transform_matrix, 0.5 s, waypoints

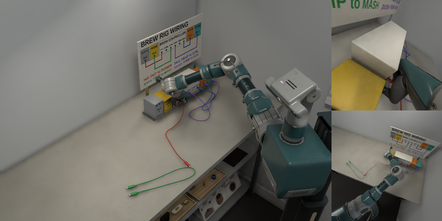R 339 -685 39, 10 -11 -99, -75 -66 0, 0, tips 16 37 105, 18 57 108, 6 45 62, -11 43 56, -22 42 51. Base. Camera 571 790 1161, -9 -78 -62, -99 12 -1
matrix: 0.651 -0.753 0.098 0.339 -0.745 -0.658 -0.108 -0.685 0.146 -0.003 -0.989 0.039; gripper: 0.000; thumb: 0.016 0.037 0.105; index: 0.018 0.057 0.108; middle: 0.006 0.045 0.062; ring: -0.011 0.043 0.056; little: -0.022 0.042 0.051
base: 0.000 0.000 0.000

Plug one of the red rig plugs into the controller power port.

matrix: 0.648 -0.754 0.105 0.342 -0.746 -0.657 -0.110 -0.689 0.152 -0.007 -0.988 0.040; thumb: 0.021 0.056 0.093; index: 0.023 0.036 0.093; ring: -0.010 0.043 0.056; little: -0.021 0.041 0.051
